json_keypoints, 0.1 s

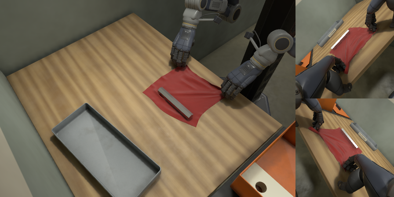R 385 -104 835, 0 1 -100, 89 46 1, 43, tips 15 19 124, 21 77 125, 4 78 125, -13 77 121, -28 79 109. L 354 130 835, 1 0 -100, -98 21 -1, 46, tips 15 -17 124, 21 -77 125, 4 -79 125, -12 -78 121, -28 -80 110. Base. Camera 927 405 1574, -32 -49 -81, -80 60 -5
{"right": {"points": [384.9, -105.1, 954.8, 357.2, -118.4, 834.5, 413.5, -89.5, 835.0], "thumb": [15.0, 18.8, 124.4], "index": [21.1, 76.6, 124.8], "middle": [4.0, 77.6, 125.0], "ring": [-12.7, 77.2, 121.4], "little": [-27.9, 79.3, 109.4]}, "left": {"points": [352.0, 130.3, 954.6, 321.3, 137.3, 834.2, 385.9, 123.2, 835.1], "thumb": [14.9, -16.7, 124.4], "index": [20.9, -76.9, 125.4], "middle": [4.0, -78.7, 125.1], "ring": [-12.2, -77.6, 121.5], "little": [-28.1, -79.6, 109.5]}, "base": [0.0, 0.0, 0.000]}

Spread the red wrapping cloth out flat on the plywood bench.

{"right": {"points": [384.7, -105.1, 952.6, 355.0, -119.4, 832.5, 414.4, -88.8, 832.7], "thumb": [14.9, 14.8, 124.4], "index": [21.1, 76.2, 124.7], "middle": [4.0, 77.7, 125.2], "little": [-27.8, 79.5, 109.4]}, "left": {"points": [351.8, 131.0, 953.2, 321.0, 138.0, 833.1, 383.2, 124.4, 833.3], "thumb": [15.3, -15.9, 124.0], "index": [20.9, -76.5, 125.4], "middle": [3.2, -74.3, 124.6], "ring": [-12.1, -77.7, 121.4], "little": [-28.0, -79.6, 109.5]}}
